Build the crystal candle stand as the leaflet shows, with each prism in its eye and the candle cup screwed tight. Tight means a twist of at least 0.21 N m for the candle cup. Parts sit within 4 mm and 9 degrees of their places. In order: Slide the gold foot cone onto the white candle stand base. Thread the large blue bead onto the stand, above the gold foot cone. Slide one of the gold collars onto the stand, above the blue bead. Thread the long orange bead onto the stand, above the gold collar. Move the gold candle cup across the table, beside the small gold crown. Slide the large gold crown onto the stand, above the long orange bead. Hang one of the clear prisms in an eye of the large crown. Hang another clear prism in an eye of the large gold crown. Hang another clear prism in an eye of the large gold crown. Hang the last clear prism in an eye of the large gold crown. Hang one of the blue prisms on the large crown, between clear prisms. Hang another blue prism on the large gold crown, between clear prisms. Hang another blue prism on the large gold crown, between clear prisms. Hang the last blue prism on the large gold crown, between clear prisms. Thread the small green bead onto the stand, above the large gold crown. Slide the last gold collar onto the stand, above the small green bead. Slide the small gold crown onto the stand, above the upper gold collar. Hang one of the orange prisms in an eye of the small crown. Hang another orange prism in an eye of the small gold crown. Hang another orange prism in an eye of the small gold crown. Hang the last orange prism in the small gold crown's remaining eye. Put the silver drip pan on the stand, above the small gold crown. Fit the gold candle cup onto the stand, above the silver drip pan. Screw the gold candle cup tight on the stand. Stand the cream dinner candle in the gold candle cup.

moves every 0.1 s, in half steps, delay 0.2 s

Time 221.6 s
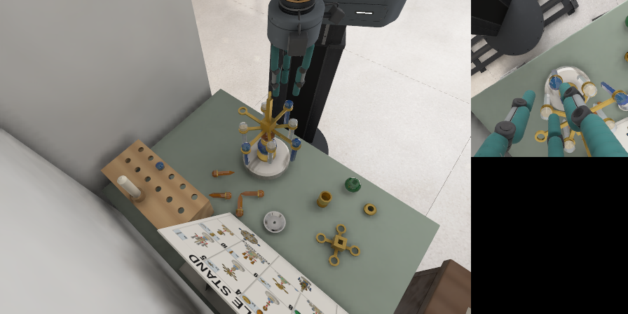C559 R520617370500600500587500451040e548494386

R404494531502486499500
R407498508502484499500
R409504484501482502500
R416508464501482502500
R422508451501484502500
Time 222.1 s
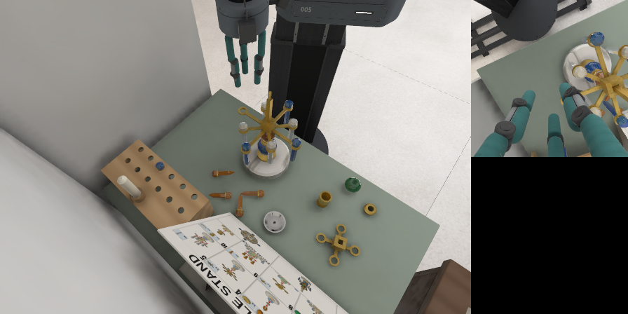C559 R495616375501600500593499464040e531498385

R426508446499484503500
R426510446499484503500e453536467
R426510446498484501500
R427508443497484502500
R427508443497484502500
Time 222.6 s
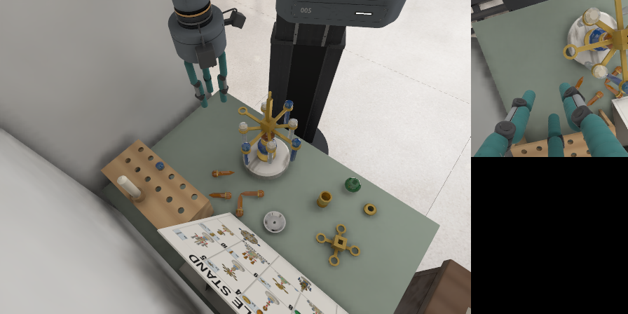C559 R475618361501600501598499478040e516507375

R427510443498484501500
R425510444498484501500
R425510444498482501500
R425508444497484502500
R428510445497484502500
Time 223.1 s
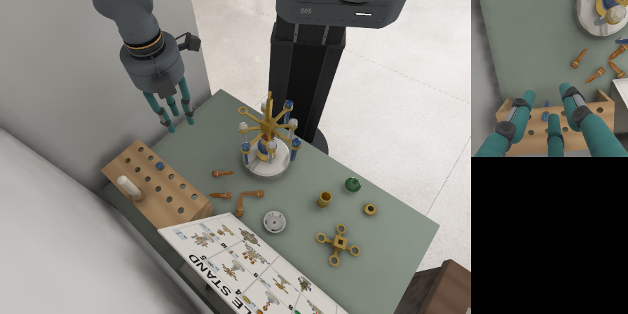C559 R455621346501600501600499494040e500517365

R439522455498486504500
R452538466499490503500
R473546479498494501500
R489548490
R498548497
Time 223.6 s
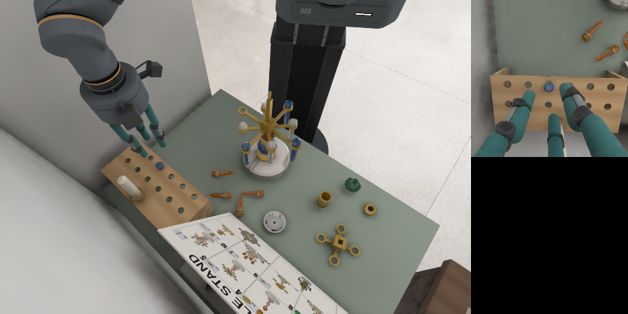C559 R440628335501600501600499505040e487528359

R499544498
R500538500
R500530500
R500516500
hold
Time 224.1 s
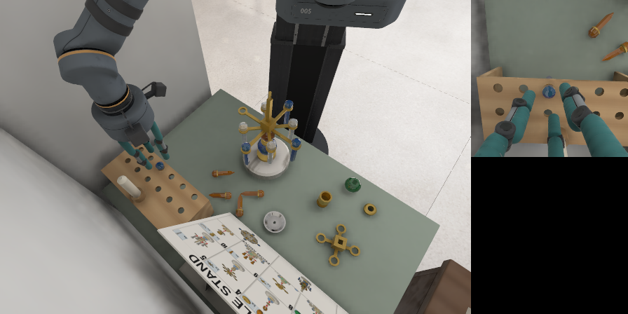C559 R440639335500600500600500505040e484535358

hold
R500504500
R500510500
R500514500e504514500
R500514500
R500514500
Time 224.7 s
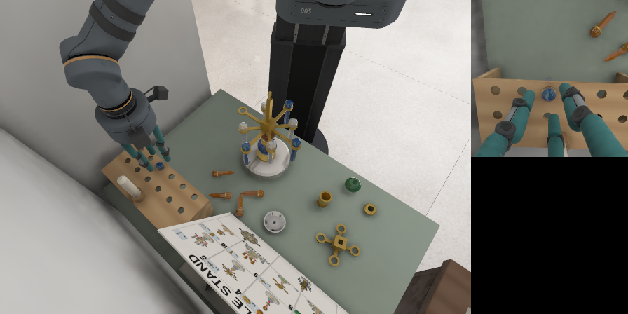C559 R440641335500600500600500505040e484537358

R500514500
R500514500
R500514500
R498514501
R498514501
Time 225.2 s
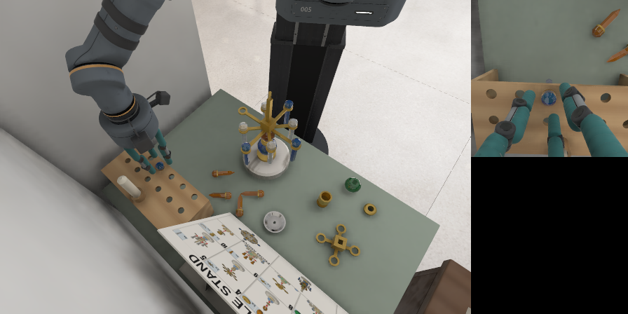C559 R440645335500600500600500505040e484540357

R500514500498500501500
R500512500
R500506500
hold
hold
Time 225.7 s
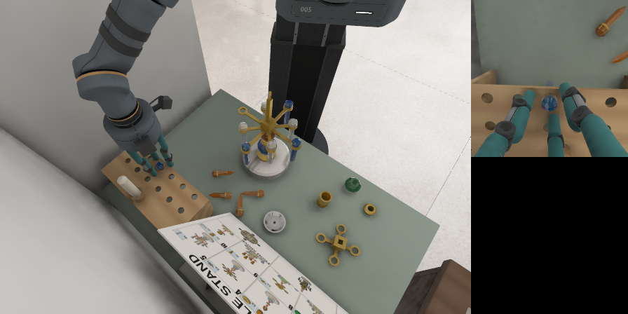C559 R440649335500600500600500505040e483542357

R500500500500500500477
hold
hold
hold
hold
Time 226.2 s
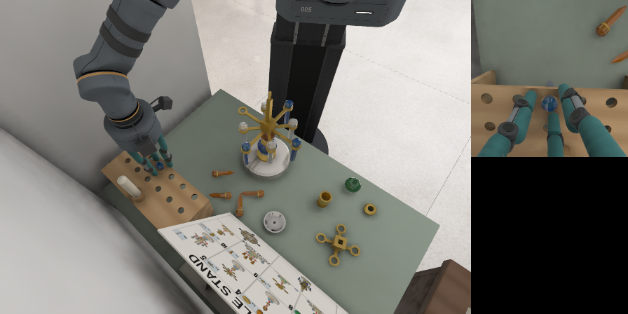C559 R440649335500600499600500505028e483542357

hold
hold
R500500500500500500495
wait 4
R500490500
R500480500
R500470500
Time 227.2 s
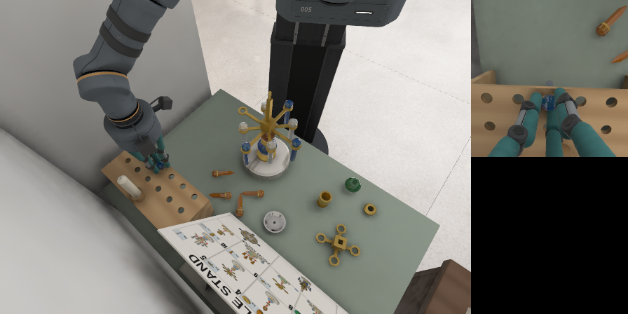C559 R440649335500600499600500505021e484541357

R501468502
R500466500
R502466499
R502464499
R500466500
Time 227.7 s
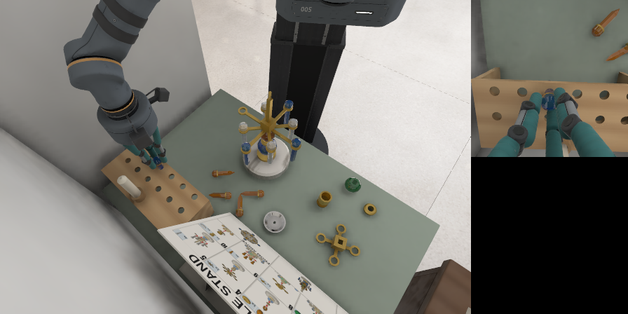C559 R440640335500600499600500505021e485535358

R500466500
R500466500
R500466500
R498466501
R500466500
